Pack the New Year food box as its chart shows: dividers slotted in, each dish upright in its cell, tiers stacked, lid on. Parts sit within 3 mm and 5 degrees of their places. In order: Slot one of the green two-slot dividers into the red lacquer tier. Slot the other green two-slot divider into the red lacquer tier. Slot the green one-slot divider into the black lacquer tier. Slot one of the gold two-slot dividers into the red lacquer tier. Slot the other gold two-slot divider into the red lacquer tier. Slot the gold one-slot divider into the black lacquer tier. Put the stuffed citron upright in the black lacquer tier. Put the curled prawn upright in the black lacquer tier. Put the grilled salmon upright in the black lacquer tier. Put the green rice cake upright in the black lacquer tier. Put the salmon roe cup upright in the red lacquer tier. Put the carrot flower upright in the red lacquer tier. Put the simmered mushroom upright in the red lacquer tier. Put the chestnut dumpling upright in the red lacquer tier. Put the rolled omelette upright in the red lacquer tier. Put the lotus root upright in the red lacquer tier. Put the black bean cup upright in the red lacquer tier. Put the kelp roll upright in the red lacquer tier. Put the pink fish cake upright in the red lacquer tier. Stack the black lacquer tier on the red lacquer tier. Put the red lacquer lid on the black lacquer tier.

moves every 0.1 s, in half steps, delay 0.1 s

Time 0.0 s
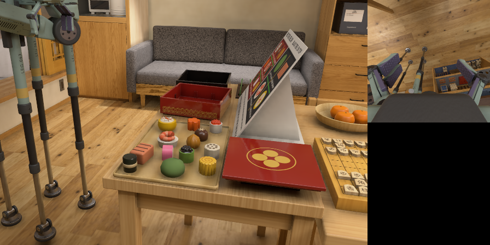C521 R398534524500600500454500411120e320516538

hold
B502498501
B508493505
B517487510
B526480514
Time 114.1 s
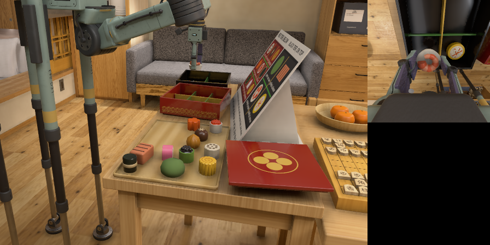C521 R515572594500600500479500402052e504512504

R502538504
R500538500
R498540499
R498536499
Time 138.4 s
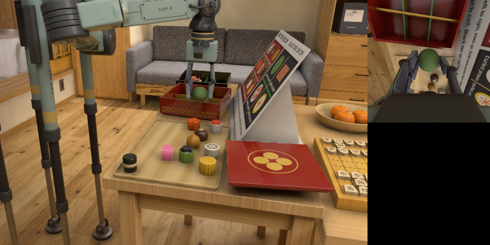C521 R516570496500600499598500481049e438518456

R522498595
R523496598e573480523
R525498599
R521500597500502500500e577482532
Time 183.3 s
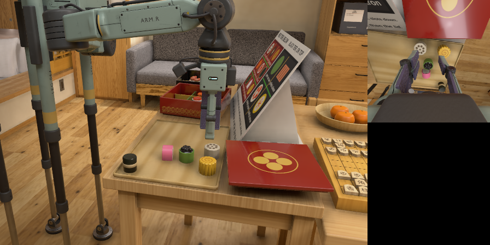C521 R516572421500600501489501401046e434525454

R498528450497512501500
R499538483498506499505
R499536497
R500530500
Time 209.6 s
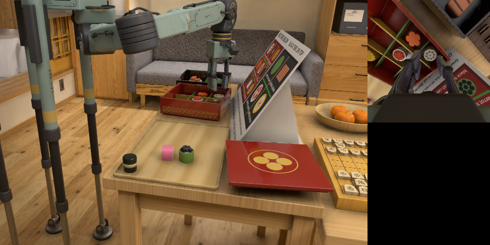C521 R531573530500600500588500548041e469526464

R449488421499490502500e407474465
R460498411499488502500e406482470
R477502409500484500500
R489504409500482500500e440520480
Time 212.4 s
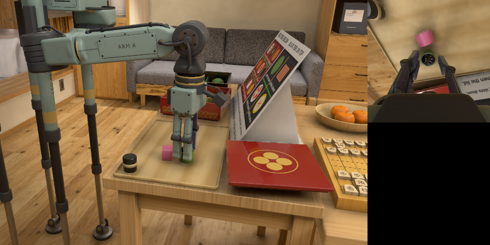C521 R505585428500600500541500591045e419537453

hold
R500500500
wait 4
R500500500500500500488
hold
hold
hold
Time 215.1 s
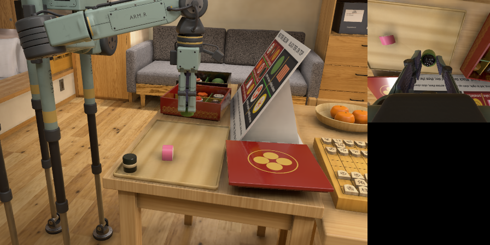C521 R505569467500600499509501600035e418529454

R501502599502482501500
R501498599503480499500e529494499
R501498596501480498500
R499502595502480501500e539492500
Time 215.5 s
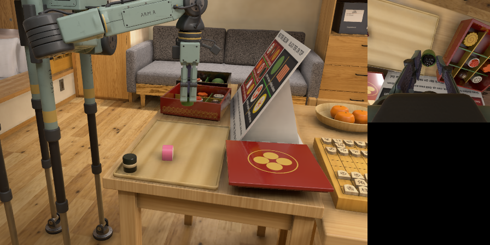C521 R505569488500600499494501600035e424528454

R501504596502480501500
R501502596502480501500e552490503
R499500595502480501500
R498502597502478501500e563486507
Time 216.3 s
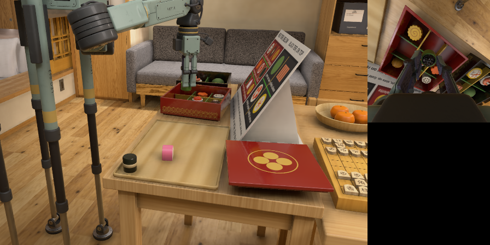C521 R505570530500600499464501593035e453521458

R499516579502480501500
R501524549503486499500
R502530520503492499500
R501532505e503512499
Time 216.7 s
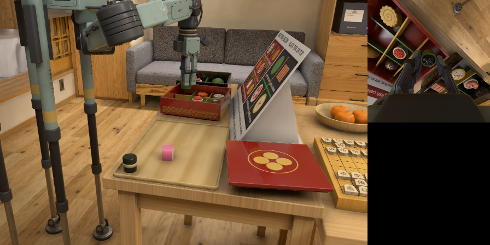C521 R505575542500600499454500589035e464522462

R502532501
R500530500
R500528500
R500518500
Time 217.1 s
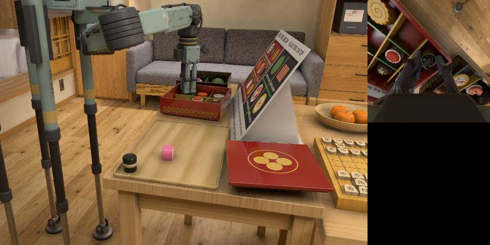C521 R505581542500600500454500589035e464525462

hold
hold
hold
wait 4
R497510498
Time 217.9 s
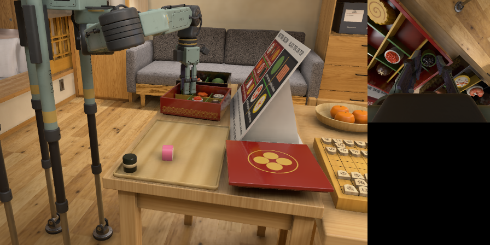C521 R505581542500600499454501589035e464524462

R495510497
hold
R494510499
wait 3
R497508498
R497506498
hold
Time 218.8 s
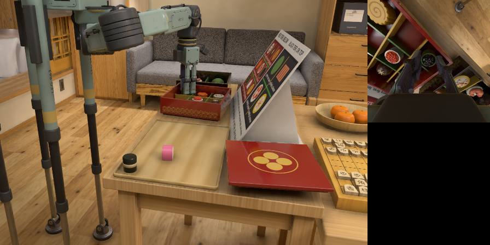C521 R505581542501600499453501589035e464524462

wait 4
R497504498
hold
R495504497
R494502499
hold
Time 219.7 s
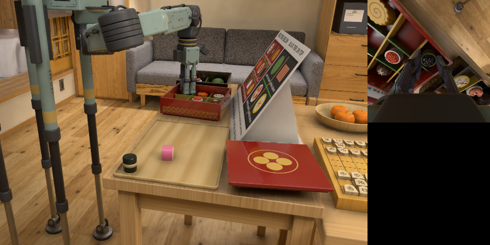C521 R505581542500600500454500589035e463525461

hold
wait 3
R498504499500500500504
hold
hold
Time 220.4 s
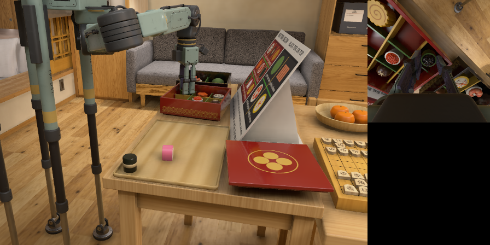C521 R504581542500600500454501589036e463525461

hold
hold
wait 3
R501482498
R500460496502502501500e492478502
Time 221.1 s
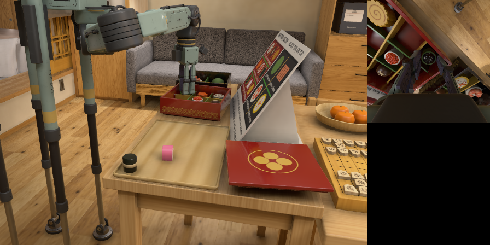C521 R504580541500600500454501589039e463524461

R494452478502512501500
R489460456500524500500
R484478430500528500500
R480492413499526502500e404512473
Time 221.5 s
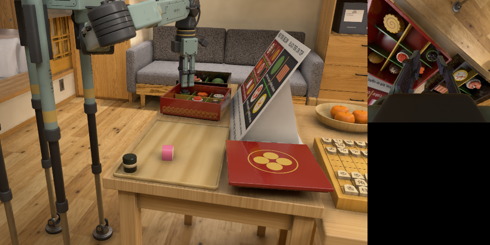C521 R503572535500600500464500593039e452522458

R477498407499524502500
R479498406500526500505e400516484
R476498404500526500500
R475500406499524502500e407516496
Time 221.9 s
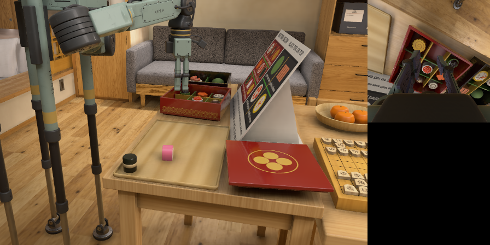C521 R498571515500600501483499599044e429526454

R476498404497526501497
R478496405497526501500e424510506
R477498407497526501500e427502510
R476502411499526502500e427476517
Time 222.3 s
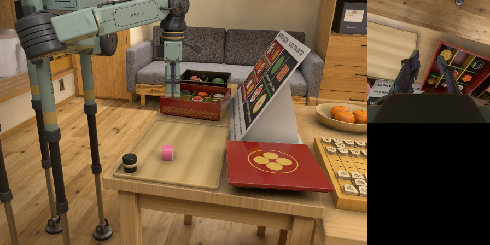C521 R493571494500600500502500600041e411529455

R478500412500524500500e435472519
R480496409498524499500
R479500403498526499500e458504512
R480504404497526501505
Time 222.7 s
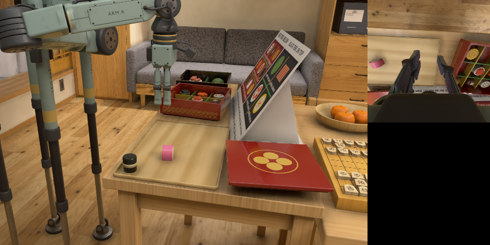C521 R488571474500600501521499598040e399527459

R479504406497526501500e472504511
R478504405497526501500
R475502406500526500497e481504508
R475502406500526500500
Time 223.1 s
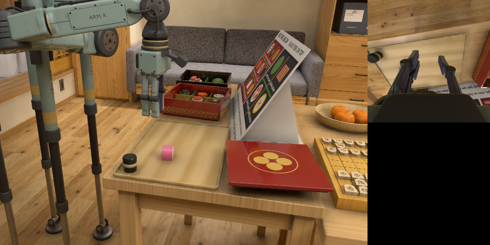C521 R483571454500600500540500592046e394528460

R475502406497528501500e491498504
R479502411497526501500
R480500409498526499500e504496498
R481504412498526499500
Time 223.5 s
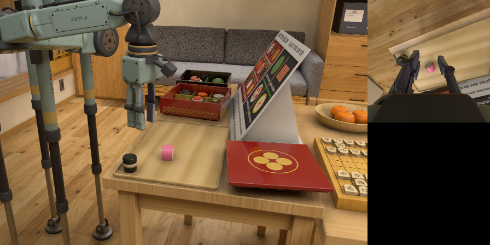C521 R477572433500600501557500582043e394528461

R481510412497526501500
R484518425497522501504
R491526453497518501500e508508498
R498534485498510499500
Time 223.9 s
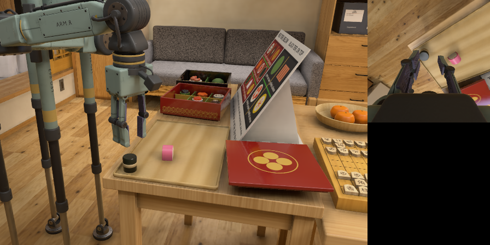C521 R473574416500600500571500570047e396530459

R503532499498504499497
R502524501
R500526500
R502524501
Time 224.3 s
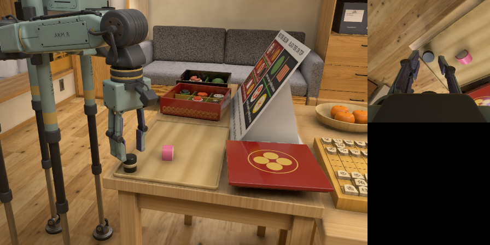C521 R473581415500600500574500568044e395533459

R502514501500500500500
hold
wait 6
R500500500500500500483
hold
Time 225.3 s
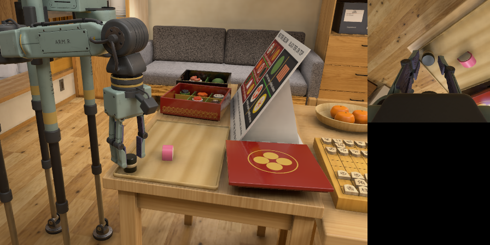C521 R473584415500600500574500568044e395534459

hold
hold
hold
hold
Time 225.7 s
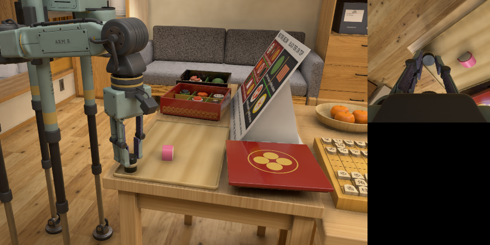C521 R473583415500600500574500568028e395534459

hold
hold
R500478500e503482499
R500452500500502500500
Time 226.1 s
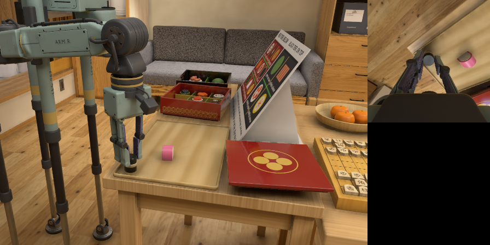C521 R473583415500600500574500568027e395533459

R504432509500512500500
R509432524500522500500e507462504
R521454547500526500500
R529482573500526500500
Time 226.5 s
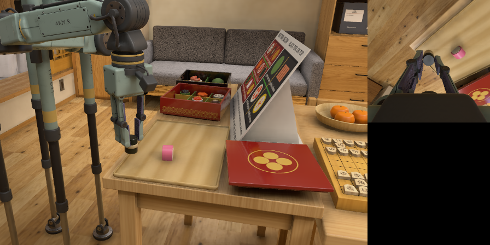C521 R475570418500600499581500559027e396526460

R534496588500526500500e498488503
R535500593502526501500
R536500596502524501500e508486498
R539502595503524499500
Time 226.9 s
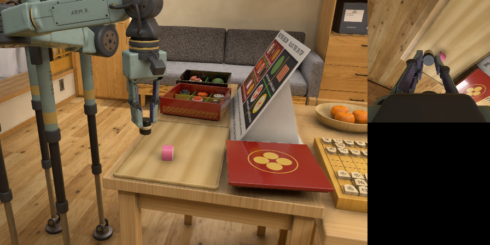C521 R482568437500600499590501543027e397523460

R538502593501526498500e518484497
R536504592500526500500
R537502594502526501500e530478497
R537502594503526499500
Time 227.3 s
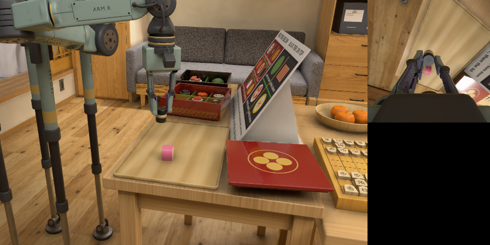C521 R490569458499600499597501525027e402519460

R537504594503528499500e538476495
R537504594501528498500
R537502594501528498500e553472497
R539500595503528499500
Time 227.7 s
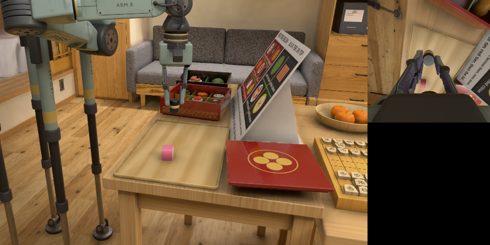C521 R498570478500600499600500504027e412514459

R540498594503530499500
R537500590500528500500e575498496
R536506584500528500500
R531514572501526498500
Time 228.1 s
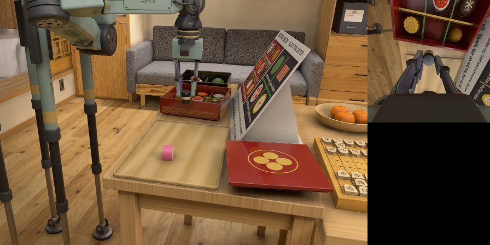C521 R506570498499600499599500483027e428511458

R522526548503518499500
R512534523503510499500
R504534505
R500532500500502500500
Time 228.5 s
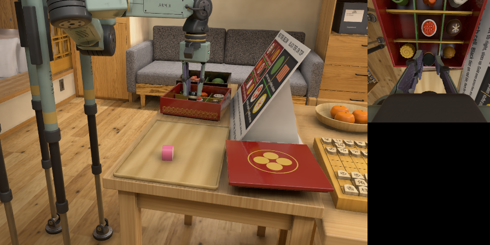C521 R510575507500600500596500471027e434512458

R500532500
R499528502e502506497
R500516500
hold
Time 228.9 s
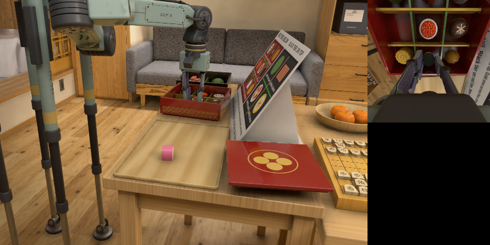C521 R510582507499600500596501470027e435513457

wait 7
R500500500
hold
R500498500
hold
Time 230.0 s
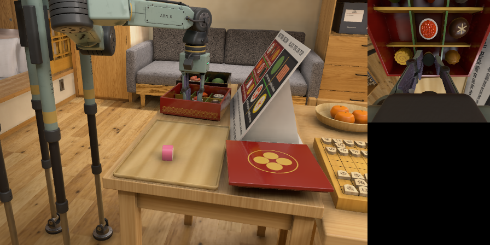C521 R510581507499600500596500470027e435513457

hold
hold
R500500500500500500507
hold
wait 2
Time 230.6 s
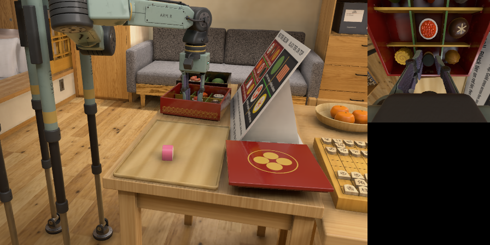C521 R510581507499600500596500470034e435513457

hold
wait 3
R498500496
R497500493
hold
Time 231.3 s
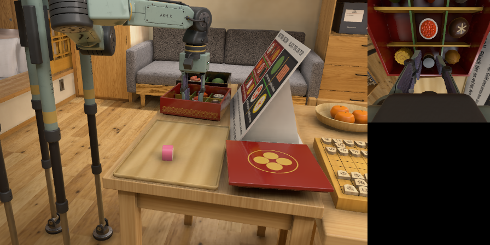C521 R510581507499600500596500470034e435514457

hold
hold
R500500500500500500492
hold
hold
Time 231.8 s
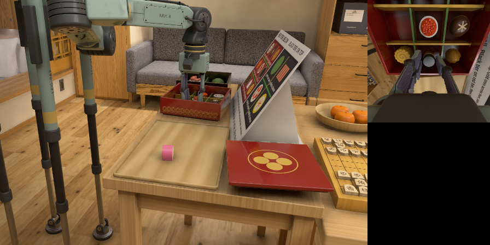C521 R510581506499600500596500470030e434514457

hold
hold
hold
hold
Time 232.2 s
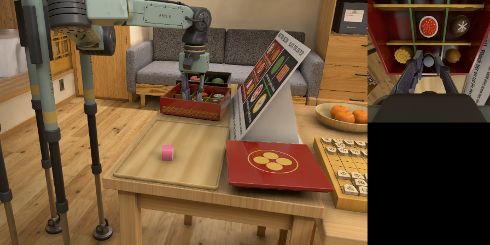C521 R510581506499600500596500470027e434514457

R500498500
R499498502
R500498504
R502498508
R504500509
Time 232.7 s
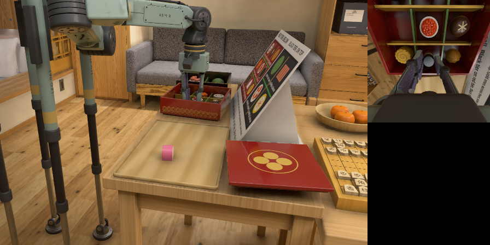C521 R510581507499600500596500470027e435513457

R502500508
R501502505
hold
R500502500
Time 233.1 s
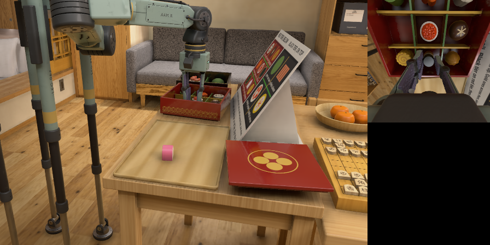C521 R510581508499600500596500471027e436513458

hold
hold
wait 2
R500500500500500500507
hold
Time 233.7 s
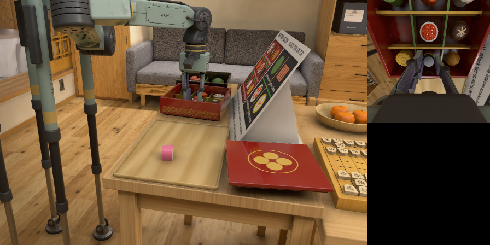C521 R510581508500600500596500470027e436514458

hold
hold
hold
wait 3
R500478500
